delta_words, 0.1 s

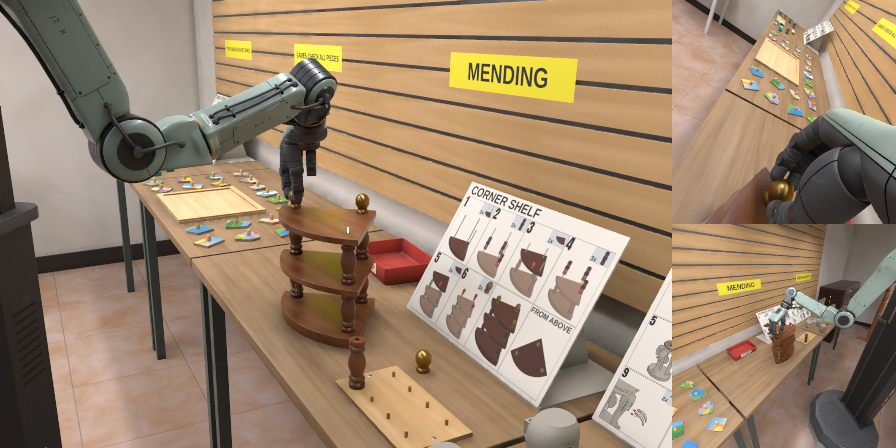R -84 324 1300, 0 100 1, -19 0 98, 19, tips 18 37 148, 31 75 149, 8 76 149, -13 52 68. Base. Camera 576, 0 29 96, 100 0 0

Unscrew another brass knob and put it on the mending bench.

R right 1 ccw 9 close 15t501519494i498493498m500490496r500500500 B500500500
